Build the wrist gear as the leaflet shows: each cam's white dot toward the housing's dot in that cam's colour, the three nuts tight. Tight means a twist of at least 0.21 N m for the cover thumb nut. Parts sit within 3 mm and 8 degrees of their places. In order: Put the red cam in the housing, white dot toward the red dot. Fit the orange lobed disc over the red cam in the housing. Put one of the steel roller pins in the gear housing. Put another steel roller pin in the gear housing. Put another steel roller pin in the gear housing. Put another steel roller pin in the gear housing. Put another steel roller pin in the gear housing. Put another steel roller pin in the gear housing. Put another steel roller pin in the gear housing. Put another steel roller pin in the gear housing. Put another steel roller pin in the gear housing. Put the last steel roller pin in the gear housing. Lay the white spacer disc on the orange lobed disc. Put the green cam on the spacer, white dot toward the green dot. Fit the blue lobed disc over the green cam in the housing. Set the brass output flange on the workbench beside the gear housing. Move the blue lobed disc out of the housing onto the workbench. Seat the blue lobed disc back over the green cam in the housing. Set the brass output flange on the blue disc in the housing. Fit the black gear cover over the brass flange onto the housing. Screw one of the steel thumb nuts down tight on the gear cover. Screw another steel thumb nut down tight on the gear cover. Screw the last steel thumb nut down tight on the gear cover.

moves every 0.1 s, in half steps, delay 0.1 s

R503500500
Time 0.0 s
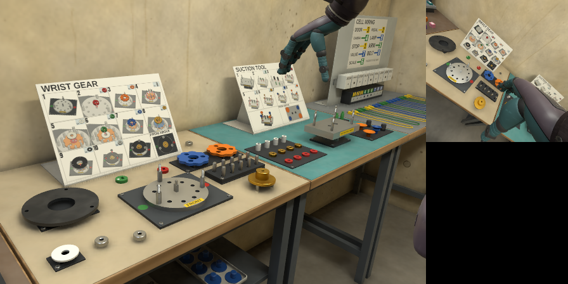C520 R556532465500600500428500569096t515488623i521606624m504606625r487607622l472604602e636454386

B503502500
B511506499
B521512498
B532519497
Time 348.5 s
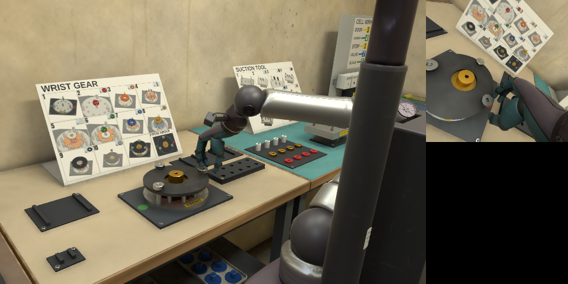C520 R502601484500600499433500574031t515523624i524570626m506568624r490540563l478540556e613555458

R448498467m501502501e450464507
R449498457t504501500i500502500e450464504
R478498438t511505500m500501500l500499501e480476491
R516500425t514512500e520496478
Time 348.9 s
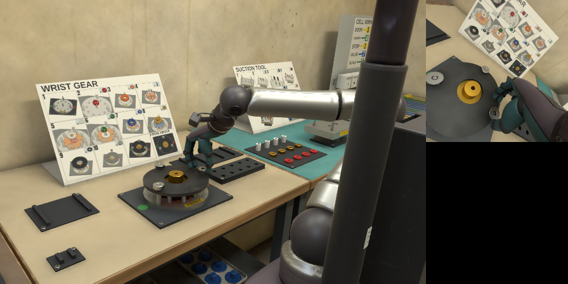C520 R495601480500600500433500574042t508513625i523570625m507570625r490540565l479540558e604550460

R547500459e547518479
R558500508t500502500r500500501l500500501e555536488
R565500540t497499500e559548492
R567502552m498493499e558550491
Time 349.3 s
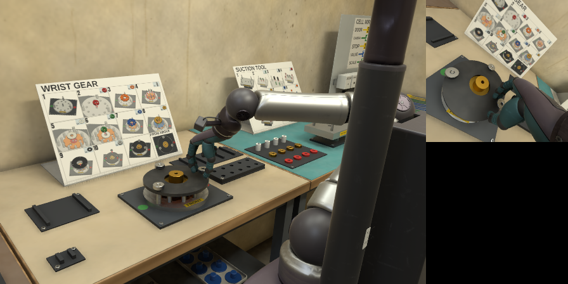C520 R500601474499600500432499574035t518525624i523571625m508579627r490540566l478539559e609551458

R526502558m498489498e515524507
R474502559i498489499e466494525
R443500531i499491499m500499500e442474529
R445500492i500498500m500501500e446468517
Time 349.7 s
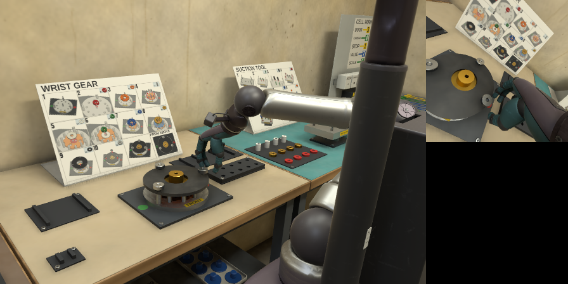C520 R502602484500600500433500574031t515523624i524570625m506569625r490540566l478539559e613556459

R448498467i500501500e450466509
R449498457m500501500
R478498438t510506500
R518500427t512513500
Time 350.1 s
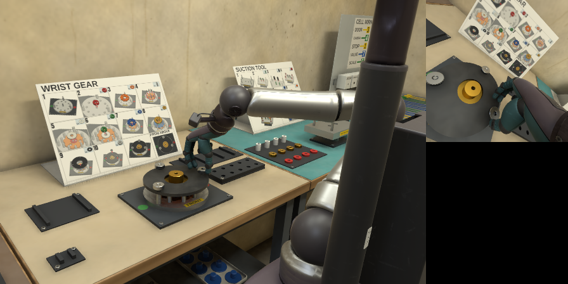C520 R494602480500600500433500574042t509513625i524570625m506570625r490540566l478539559e604550461

R548500458t505508499e547518479
R557500506t500501500e554536489
R562500540t498499500e559548492
R566502553e558550491
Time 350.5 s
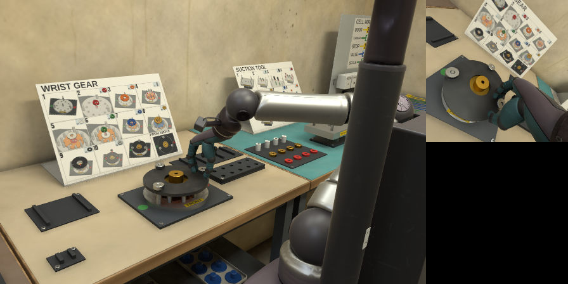C520 R499601474499600500432499574035t517525624i524570625m508579627r490540566l478539559e609551458

R526502558m498489498e517526509
R475502561t499499500i498490499e467496527
R446500531i499491499m500499500e445474529
R445500492i500498500e446466517
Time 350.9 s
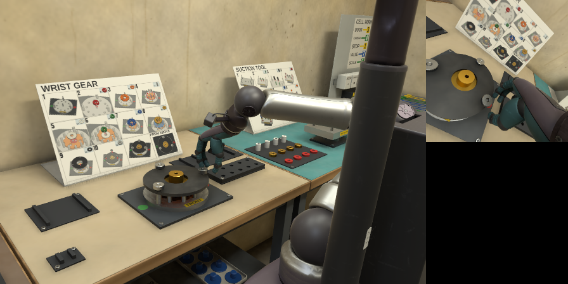C520 R502602484500600499433500574031t515524624i524570625m506569625r490540566l478539559e613556459

R448498467m501502500e450464509
R449498457i500502500e452466505
R478498438t509506500m500501500e480478491
R518500427t512513500e519496479
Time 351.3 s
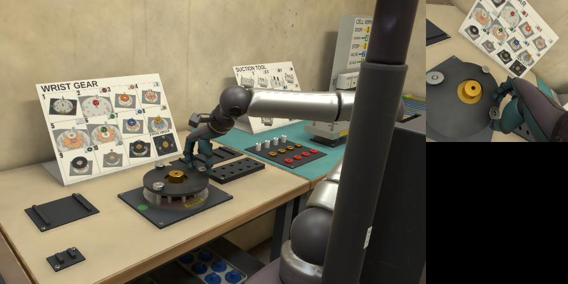C520 R494602480500600500433500574042t509513625i524570625m507570625r490540566l478539559e604551462

R548500458e545518478
R557500506t500501500e554534486
R562500540e559546489
R566502553m498492499e558550491
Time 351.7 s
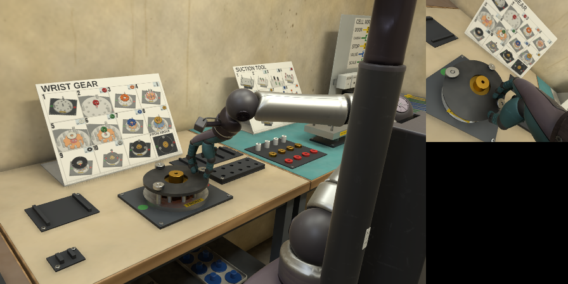C520 R499602474499600500432499574035t517525624i524570625m508579627r490540566l478539559e609552459

R526502558m498489498e518524507
R475502561t499499500i498490499e467496527
R445500529i499492499m500499500e445474529
R445500492i500498500m501501500e448468518
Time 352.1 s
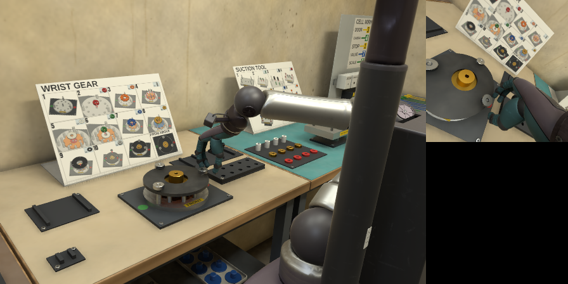C520 R502602484500600499433500574031t515524624i524571625m506569625r490540566l478539559e613557460

R448498467m501502500e450466509
R449498457i500501500e452466505
R478500438t509506500i500501500e479478493
R518500427t512513500e517494478
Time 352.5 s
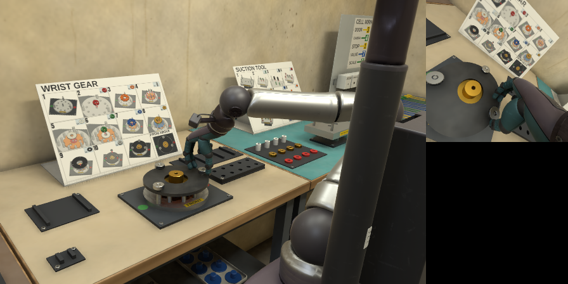C520 R494602480500600500433500574042t509513625i524570625m507570625r490540566l478539559e604552463

R548500458e545518478
R558500508t500501500e555534485
R562500540e559548489
R566502553m498493499e560548489
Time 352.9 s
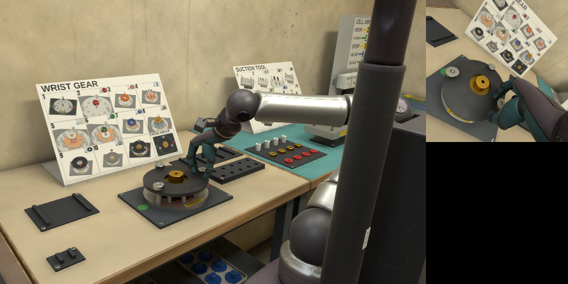C520 R500602474499600500432499574035t517525624i524570625m508579627r490540566l478539559e609553460

R526502558m498489498e517524506
R475502561i497490499e467496527
R445500529i498492499m500499500e443476531
R445500492i500498500m500501500e446468519
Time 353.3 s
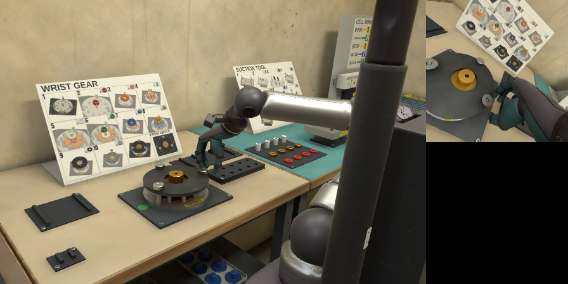C520 R502602484500600499433500574031t516524624i523570625m506569625r490540566l478539559e613558460

R449498466i501500500e450464509
R448498459i501501500m500501500e450464507
R466498454t510505500i500501500e469476500
R496500459t512512500e499492490
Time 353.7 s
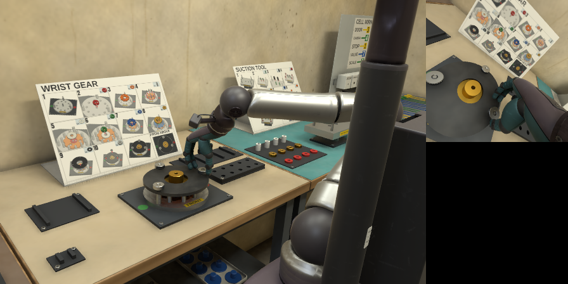C520 R495602480500600500433500574042t509513625i524570625m506570625r490540566l478539559e605552463

R528500483t506511499e528512486
R542500509t500502500e541524490
R535500519t498499500e534522495
Re518514499
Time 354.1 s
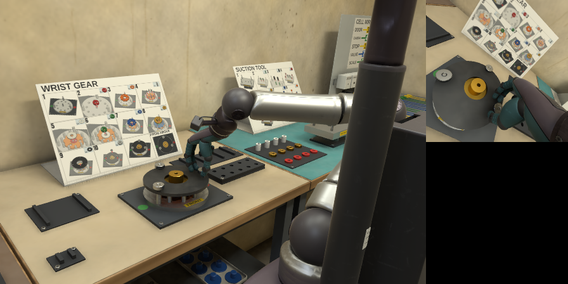C520 R498602478500600500433500574030t517525624i524570625m506570625r490540566l478539559e606553462

hold
hold
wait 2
R482498481
R468498464
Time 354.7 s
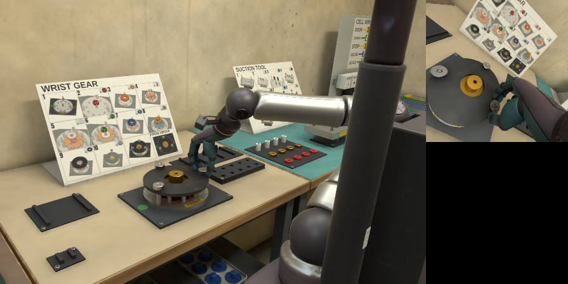C520 R499602479500600500433500574031t515524624i524570625m506570625r490540566l478539559e609554462

R479498450
R507500453
R534498489
R546498524e544536496
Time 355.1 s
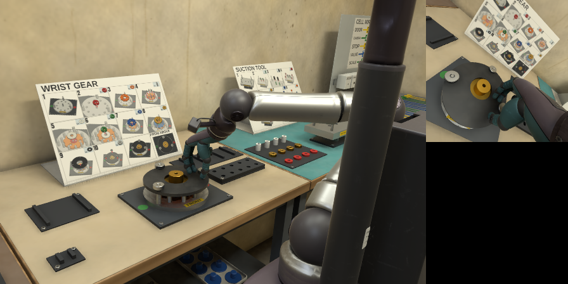C520 R496602473500600500433500574031t515524624i524570625m506570625r490540566l478539559e605551461

R560500547e557550495
R567502554m498492498e557552492
R526502558m498488498e517526506
R475502561i497489499e467496527
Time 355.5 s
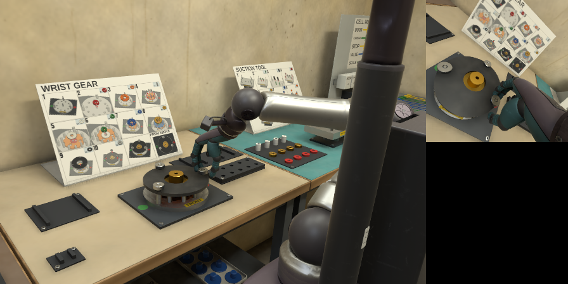C520 R503602478499600500432500574038t515523624i526580626m507574626r490540566l478539559e613557460

R445500532i498491499m500499500e443476531
R443500494i500498500m500502500e446468519
R448498467i500501500e450464509
R449498457i501502500e449464505
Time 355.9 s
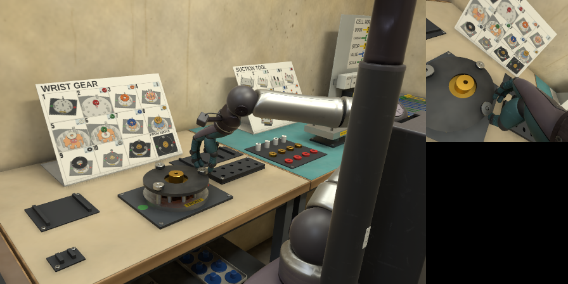C520 R499602484500600499433501574032t512522624i523568625m506569625r490540566l478539559e608556463

R478500438t509506500e479476493
R516500425t512512500e516494479
R548500458t506509499e545516478
R558500505t500502500e555534485
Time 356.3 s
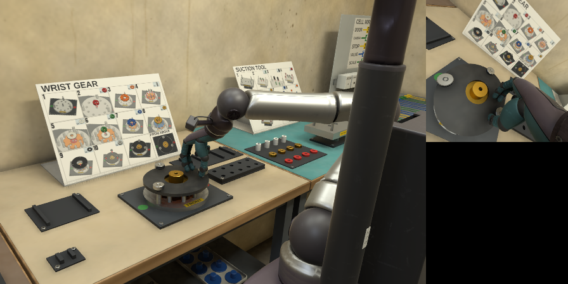C520 R495602475500600500433500574033t516522624i524570625m506570625r490540566l478539559e604552463

R565500540t498499500m500499500e561548488
R566502553m499492499e558550488
R526502558i499498500m499488498e517526506
R475502561i497489499e467496527
